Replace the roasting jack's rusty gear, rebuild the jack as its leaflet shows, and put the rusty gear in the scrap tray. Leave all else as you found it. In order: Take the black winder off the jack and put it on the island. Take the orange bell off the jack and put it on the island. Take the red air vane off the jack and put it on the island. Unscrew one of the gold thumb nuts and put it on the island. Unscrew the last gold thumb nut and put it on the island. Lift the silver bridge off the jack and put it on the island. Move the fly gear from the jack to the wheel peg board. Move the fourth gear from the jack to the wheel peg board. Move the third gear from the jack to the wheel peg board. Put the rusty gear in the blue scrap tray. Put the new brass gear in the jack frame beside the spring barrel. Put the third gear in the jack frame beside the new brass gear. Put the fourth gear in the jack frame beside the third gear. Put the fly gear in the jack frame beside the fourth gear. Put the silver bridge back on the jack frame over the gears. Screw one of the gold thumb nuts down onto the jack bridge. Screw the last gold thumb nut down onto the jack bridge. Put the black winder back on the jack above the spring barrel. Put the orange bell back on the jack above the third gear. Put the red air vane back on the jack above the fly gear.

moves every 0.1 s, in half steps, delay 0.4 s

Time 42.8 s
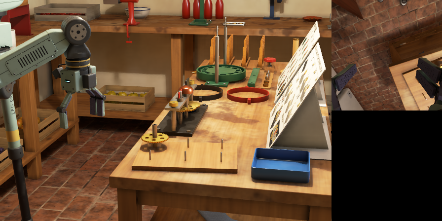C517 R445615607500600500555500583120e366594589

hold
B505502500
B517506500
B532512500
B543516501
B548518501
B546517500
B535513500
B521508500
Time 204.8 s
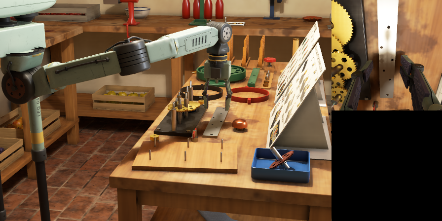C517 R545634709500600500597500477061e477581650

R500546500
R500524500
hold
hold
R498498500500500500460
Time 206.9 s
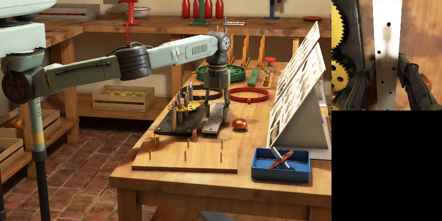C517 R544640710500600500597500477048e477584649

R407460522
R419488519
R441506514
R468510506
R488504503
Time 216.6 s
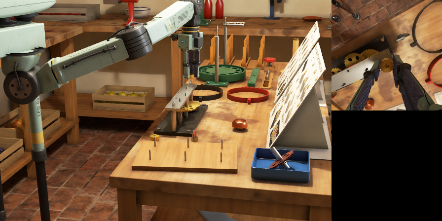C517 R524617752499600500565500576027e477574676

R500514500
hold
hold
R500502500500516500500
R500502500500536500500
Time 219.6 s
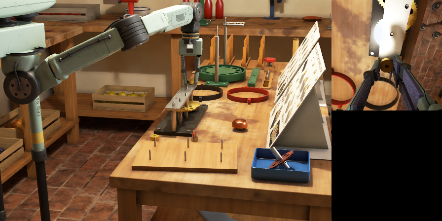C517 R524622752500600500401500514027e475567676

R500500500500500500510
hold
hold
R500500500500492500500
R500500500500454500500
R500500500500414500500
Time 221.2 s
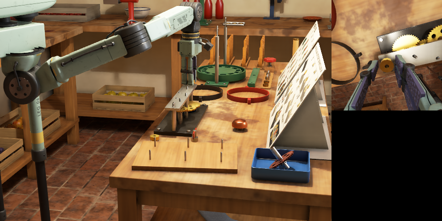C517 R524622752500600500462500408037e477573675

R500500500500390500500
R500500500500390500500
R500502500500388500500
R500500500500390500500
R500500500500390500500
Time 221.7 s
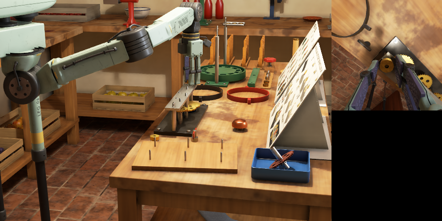C517 R524622752500600500559500419037e478576675

R500500500500392500500
R500500500500390500500
R500500500500390500500
R500500500500388500500
R500500500500388500500
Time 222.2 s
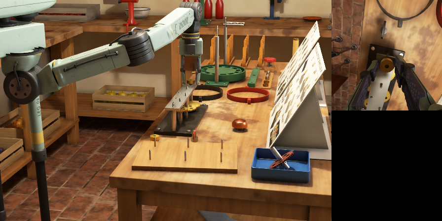C517 R524622752500600500600500509037e479579675

R500500500500388500500
R500500500500390500500
R500500500500390500500
R500500500500388500500
R500500500500388500500
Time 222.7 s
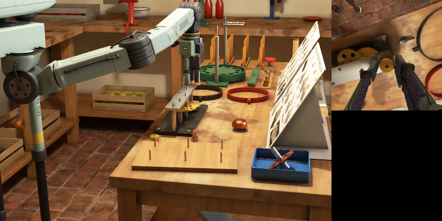C517 R524622751500600500544500590037e480582676

R500500500500398500500
R500500500500436500500
R500502500500478500500
hold
R500500500500500500463
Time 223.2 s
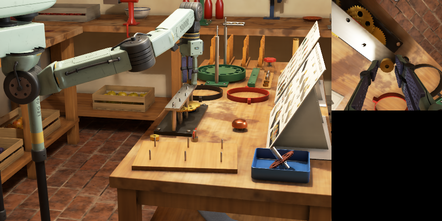C517 R524622751500600500445500584037e480583676

hold
hold
hold
hold
hold
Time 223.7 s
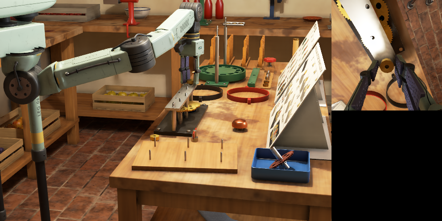C517 R524622751500600500424500565037e480584676

R500500500500508500500
R500500500500546500500
R500500500500586500500
R500500502500606500500
R500500502500610500500
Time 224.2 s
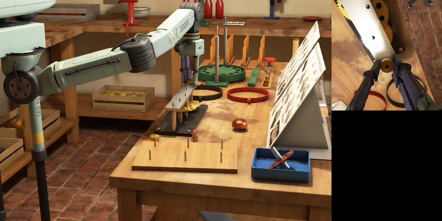C517 R524622751500600500424500565027e480584676

R500500502500610500500
R500500500500610500500e500498500
R500500500500612500500
R500500500500610500500
R500500500500610500500
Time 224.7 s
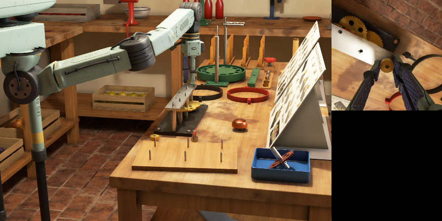C517 R524622751500600500488500599027e480582676

R502500500500610500500
R502500500500610500500
R502500500500610500500
R502500500500610500500
R502498500500612500500
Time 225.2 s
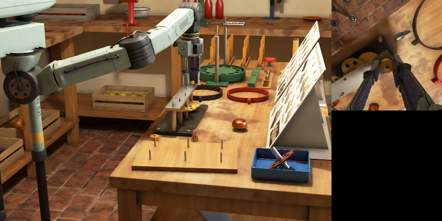C517 R524622751500600500578500562027e479581675

R502498500500612500500
R500498498500612500500
R500498498500612500500
R500498498500610500500
R500498498500610500500
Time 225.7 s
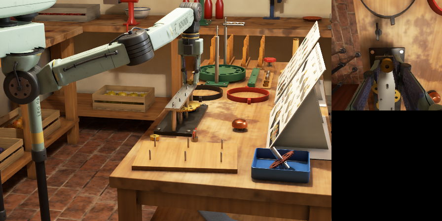C517 R524622752500600500594500465027e479578675

R500498498500610500500
R500498498500612500500
R500498498500612500500
R500498498500610500500
R498498498500610500500
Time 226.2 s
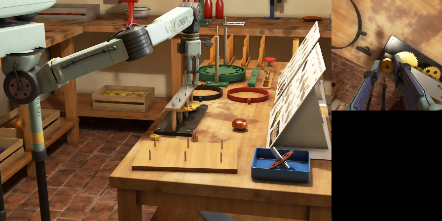C517 R524623752500600500519500402027e478575675

R498498498500612500500
R498498500500610500500
R498498500500612500500
R498498500500604500500
R498498500500564500500
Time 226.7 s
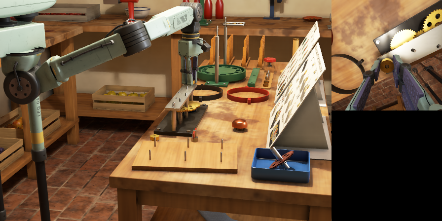C517 R524623752500600500425500434027e476571676

R498498500500524500500
hold
hold
R498498500500498500514
R498498500500498500510
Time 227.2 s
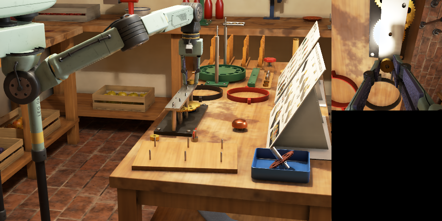C517 R524623751500600500401500516027e474567676

hold
R500496500500500500500
R502500500500492500500
R500500500500454500500
R500500500500414500500
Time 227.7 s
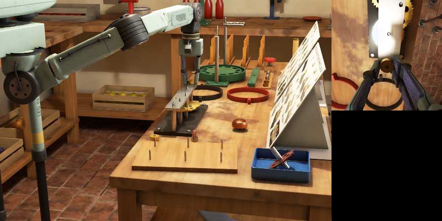C517 R524623751500600500402500518031e474567676

R500500500500394500500
R500502500500390500500
R500500500500390500500
R500500500500390500500
R500502500500388500500
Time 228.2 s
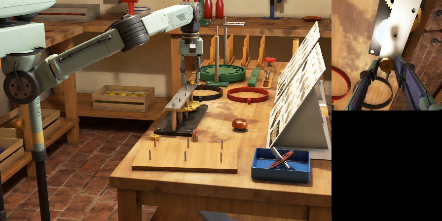C517 R524622752500600500401500486037e475568676

R500502500500390500500
R500500500500390500500
R500498500500388500500
R500500500500390500500
R500502500500390500500
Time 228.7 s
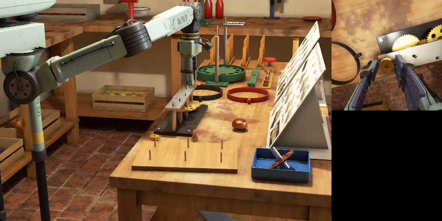C517 R524622752500600500461500408037e477573675

R500500500500388500500
R500500500500390500500
R500500500500390500500
R500500500500390500500
R500500500500388500500
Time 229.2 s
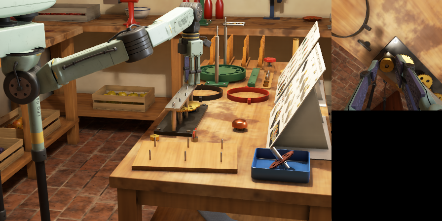C517 R524622752500600500559500419037e478576675

R500500500500390500500
R500500500500390500500
R500500500500390500500
R500500500500392500500
R500500500500390500500
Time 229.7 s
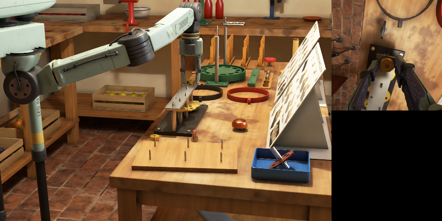C517 R524622752500600500600500509037e479579675

R500502500500390500500
R500500500500392500500
R500500500500388500500
R500500500500390500500
R500500500500388500500
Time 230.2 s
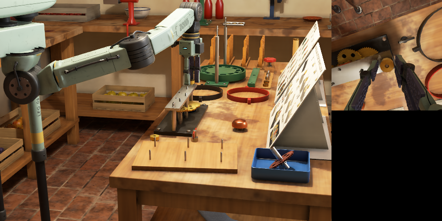C517 R524622751500600500543500590037e480582675

R500500500500398500500
R500500500500436500500
R500500500500476500500
hold
R500500500500500500463
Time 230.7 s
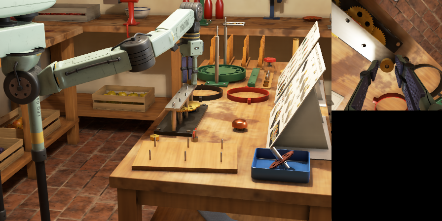C517 R524622751500600500446500584037e480584676

hold
hold
hold
hold
hold
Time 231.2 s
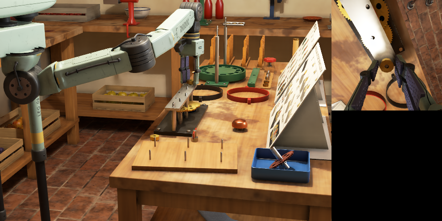C517 R524622751500600500424500565037e480584676

R500500500500508500500
R500500502500546500500
R500500500500586500500
R500500500500608500500
R500500500500610500500
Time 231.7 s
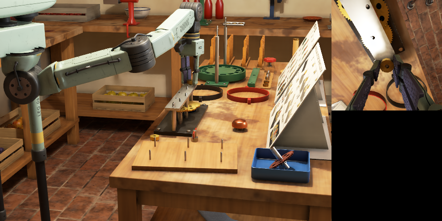C517 R524622751500600500424500565028e480584676

R500500500500610500500e500500498
R500500502500610500500
R500500500500612500500
R500500500500612500500
R500500500498608500500
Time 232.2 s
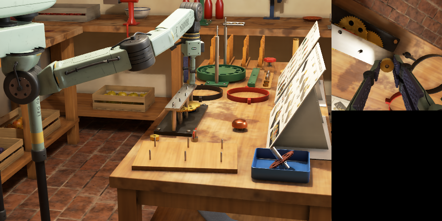C517 R524622751500600500488500599028e480582676

R500500500498612500500
R500500500500612500500
R502500500500610500500
R502500500500608500500
R502500500500610500500
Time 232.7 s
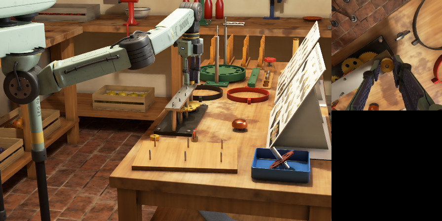C517 R524622751500600500578500562028e480581675

R502500500500610500500
R500500500500610500500
R500500498500612500500
R500500498500612500500
R500498498500610500500
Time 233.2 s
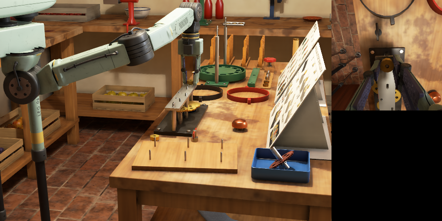C517 R524622752500600500593500464028e479578675

R500498498500612502500
R500498498500610502500
R500498498500612500500
R500498498498612500500
R500498498498610500500
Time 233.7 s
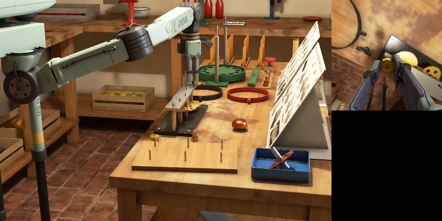C517 R524622752500600500518500402028e478575675

R498498498500612500500
R498498498500612500500
R498498498500612500500e498490504
R498498500498602502500
R498498500500562502500
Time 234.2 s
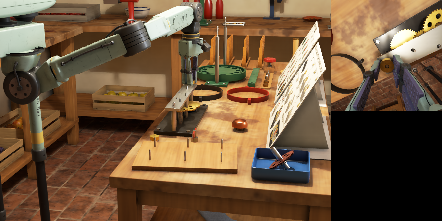C517 R524623752500600500425500434028e476571675

R498498500500524500500
hold
hold
R498498500500498500514
R498498500500498500510
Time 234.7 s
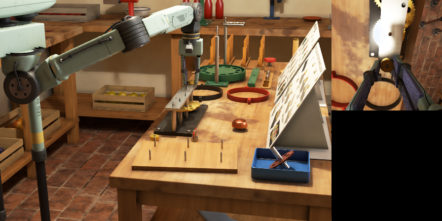C517 R524623751500600500401500517028e475569676

hold
hold
R500500500500492500500
R500500500500454500500
R500500500500414500500
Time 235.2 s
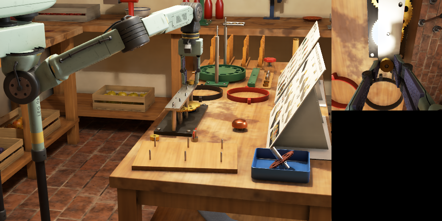C517 R524622751500600500402500519035e475568676

R500500500500394500500
R500500500500390500500
R500502500500388500500
R502500500500392500500
R500500500500392500500
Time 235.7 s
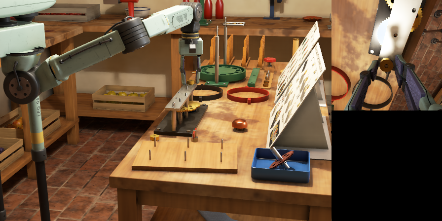C517 R524622752500600500401500485038e476570675

R500500500500390500500
R500502500500388500500
R500500500500388500500
R500500500500390500500
R500500500500390500500
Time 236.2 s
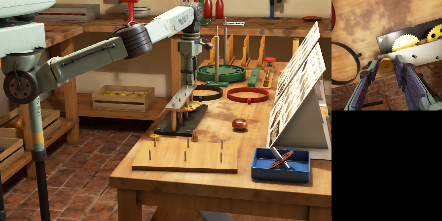C517 R524622752500600500460500408038e477574675

R500502500500390500500
R500500500500388500500
R500498500500388500500
R500500500500388500500
R500500500502388500500
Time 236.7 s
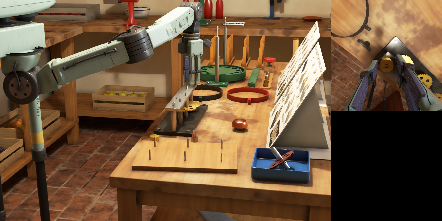C517 R524622751500600500558500419038e478577675

R500500500500392500500
R500500500500390500500
R500500502500388500500
R500500500500390500500
R500500500500390500500
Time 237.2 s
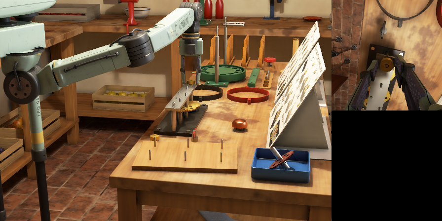C517 R524622751500600500600500509038e479580675

R500500500500390500500
R500500500500388500500
R500500500500392500500
R500500500500390500500
R500500500500390500500
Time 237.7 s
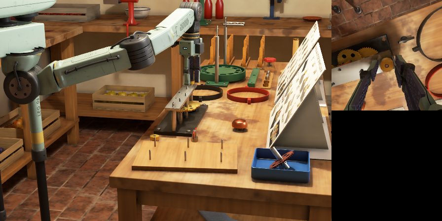C517 R524622751500600500544500590038e480582676

R500502500500396500500
R500502500500434500500
R500500500500476500500
R500500500500496500500
R500500500500500500463
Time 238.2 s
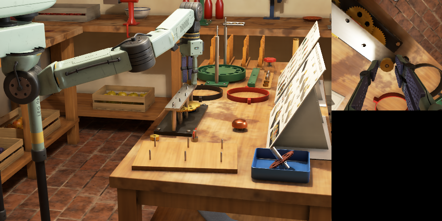C517 R524622751500600500446500584038e480584676

hold
hold
hold
hold
hold
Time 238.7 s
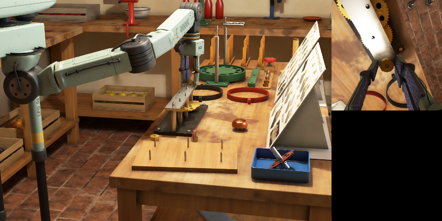C517 R524622751500600500424500565037e480584676

R500500500500508500500
R500500500500546500500
R500500500500588500500
R500500500500606500500
R500500500500610500500
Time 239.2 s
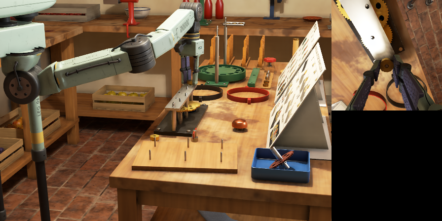C517 R524622752500600500424500565027e480584676

R500500500500610500500
R500500500500610500500
R500498500500612500500e500498502
R500498500500612500500
R500498500500612500500
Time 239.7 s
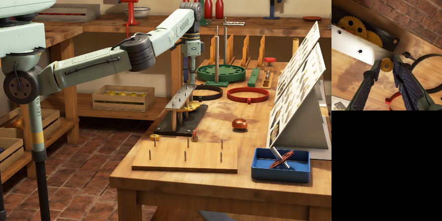C517 R524622752500600500489500599027e480583676

R500498500500610500500
R500498500500612500500
R500498500500612502500
R500498500500610502500
R500498500500610502500
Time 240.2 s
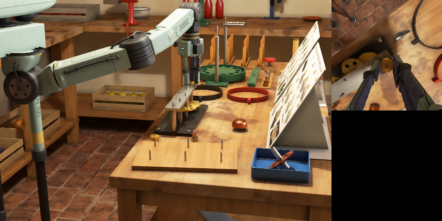C517 R524622752500600500579500561027e480582675

R500498500500610502500
R500498500500612502500
R500498500500610500500
R500498500500612500500
R500498500500612500500
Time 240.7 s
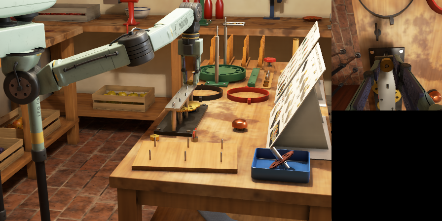C517 R524623752500600500593500463027e479579675

R500498500500606500500
R500498500500570500500
R502498498500530500500
hold
hold
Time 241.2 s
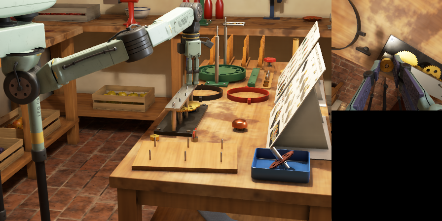C517 R524623752500600500517500401028e478576675

R500498498500502500515
hold
hold
hold
hold
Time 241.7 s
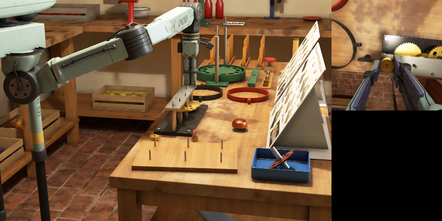C517 R524622752500600500487500401027e477575675

hold
R500498500
R500478500500498500500
R498456496500494500500
R491454481500484500500
R485464463500474500500
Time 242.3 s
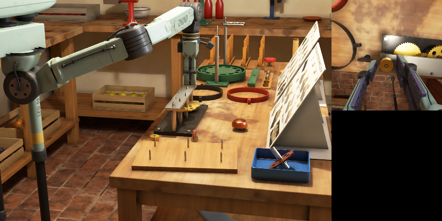C517 R524622751500600500486500401043e477574675

R480474445500468500500
R478478437500464500500
R475482434500462500500
R476486435500464502500
R475490433498464502500
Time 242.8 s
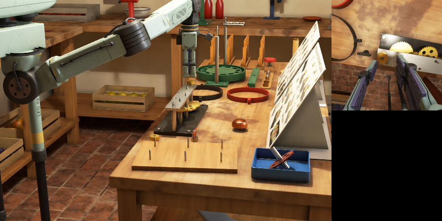C517 R523614747500600500497500400043e476571672

R473494434498464502500e488508435
R473494432500462502500
R475496432500462502500
R475498432500464500500
R473500432498462500500
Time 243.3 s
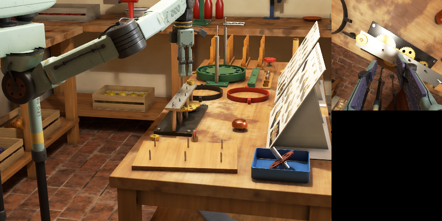C517 R516609730500600500531500405043e473568653

R473502432498462502500
R473504434500462502500
R475506433500464502500
R475508432498464502500e464510442
R475512434498464500500e458500445
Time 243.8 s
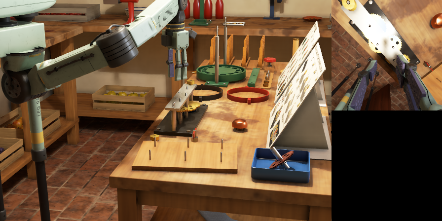C517 R509608711501600500561500421043e467571634

R473514434500462500500e458508445
R476518435500464502500e458514447
R476524435500464502500e450504449
R476528439498464502500e453508453
R478530441498462500500e451508455
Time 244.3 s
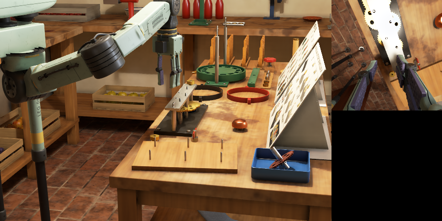C517 R502610693501600500585500447043e458574618

R480538443500462500500e449508457
R481546449500464500500e457522461
R483556459500464502500e470540466
R488560471500464502500e474528476
R493552482500470500500e479504487
